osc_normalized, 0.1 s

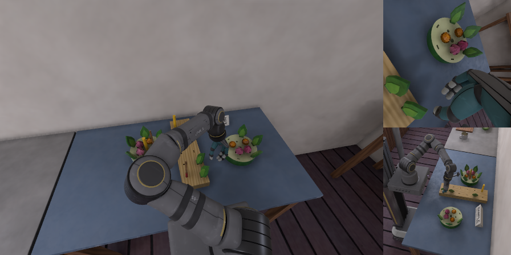R 363 -43 145, -32 40 -86, 5 -90 -44, 25, tips 13 20 104, 17 59 105, 4 58 105. Base. Camera 17 142 745, 66 -15 -73, -23 -97 0

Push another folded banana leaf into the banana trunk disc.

[-0.004, 0.010, -0.010, 0.000, 0.000, 0.000, 0.35, 0.000, 0.000, 0.000, 0.000, 0.000, 0.000, 0.000, 0.000, 0.000, 0.000, 0.000, 0.000]
